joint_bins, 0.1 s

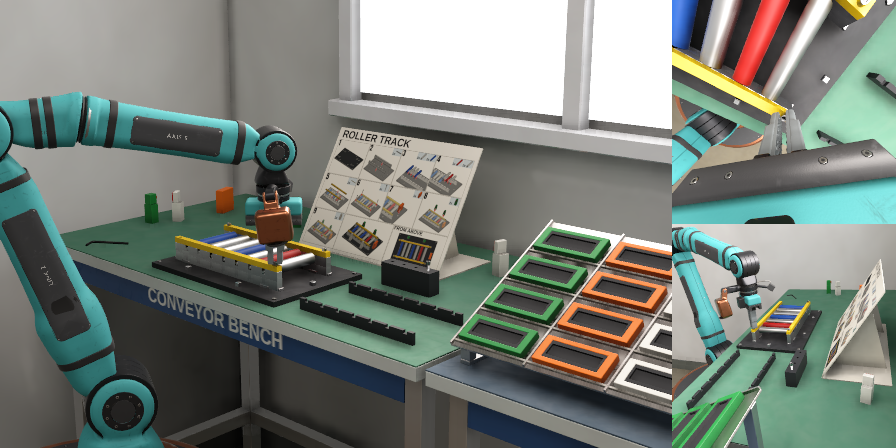R joints 11 -26 128 0 78 108, 381 -64 899, 0 0 -100, 87 -49 0, 8. Base. Camera -496 -1936 1508, 46 85 -25, 88 -48 -1

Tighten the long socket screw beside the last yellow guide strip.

128 128 128 128 128 171 1 128 128 128
